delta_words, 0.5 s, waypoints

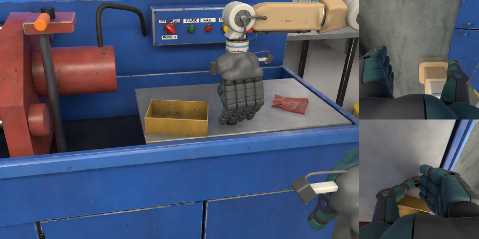R 160 458 922, 3 100 -7, 36 -8 -93, 12, tips 0 -26 179, 43 11 183, 14 11 183, -14 12 183, -43 11 183. L 246 408 349, 0 100 0, -20 0 98, 156, tips 0 97 180, 43 -93 183, 14 -93 183, -14 -93 183, -43 -93 183. Camera 495, 0 46 89, 100 -1 0

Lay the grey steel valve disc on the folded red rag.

R up 19 away 1 tipaway 0 close 12t500508498i500496498m500496498r500496498l500496498 L right 0
